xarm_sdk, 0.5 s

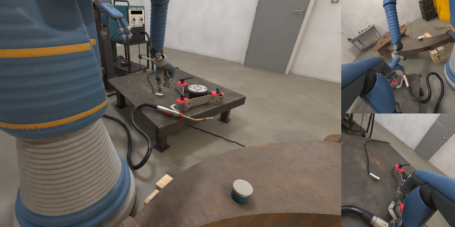R 734 42 224, 0 -1 -100, 98 21 0, 68, tips 26 28 198, 42 121 200, 11 121 199, -19 65 107. L 590 373 526, -1 -1 -100, -29 96 0, 154, tips 26 17 196, 37 -167 198, 7 -168 200, -22 -169 194. Camera -244 -802 744, 68 53 -50, 63 -77 4
right.set_servo_cartesian([734.2, 42.1, 224.0, -180.0, 0.3, 101.9])
right.set_gripper_position(374)
right.move_thumb(26.3, 27.9, 198.3)
right.move_index(41.6, 121.4, 199.7)
right.move_middle(10.8, 121.4, 199.5)
right.move_ring(-18.5, 64.6, 106.5)
left.set_servo_cartesian([589.8, 372.9, 526.1, -179.8, -0.4, -163.2])
left.set_gripper_position(850)
left.move_thumb(26.5, 17.4, 196.4)
left.move_index(37.0, -167.1, 198.5)
left.move_middle(7.0, -167.7, 199.6)
left.move_ring(-22.0, -168.6, 193.7)

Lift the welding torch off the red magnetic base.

right.set_servo_cartesian([734.7, 41.5, 195.5, -180.1, 0.2, 101.8])
right.move_thumb(26.2, 27.7, 198.3)
right.move_index(42.0, 121.6, 199.7)
right.move_middle(10.8, 122.1, 199.6)
right.move_ring(-18.5, 64.5, 106.9)
left.set_servo_cartesian([589.5, 373.5, 498.5, -179.8, -0.4, -163.2])
left.move_thumb(26.4, 17.3, 196.4)
left.move_index(37.1, -167.0, 198.5)
left.move_middle(7.1, -167.6, 199.6)
left.move_ring(-22.1, -168.5, 193.7)
